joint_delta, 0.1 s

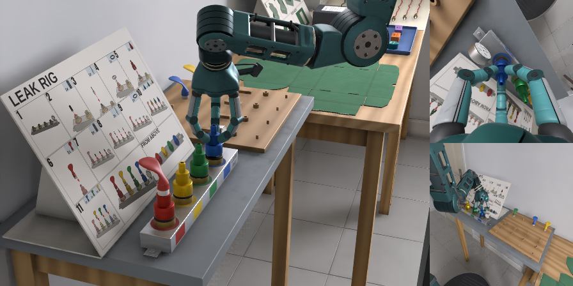R joints -19 5 100 -41 -109 -89, 400 34 79, 2 0 -100, -9 100 0, 16, tips 0 -15 152, 14 8 152, -16 9 152. Torso joints 842. Base. Camera 262 1167 605, 11 -90 -43, -99 -12 0

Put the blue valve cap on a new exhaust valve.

R502509486502480530485t500515493i481495491m526493486 B500500500
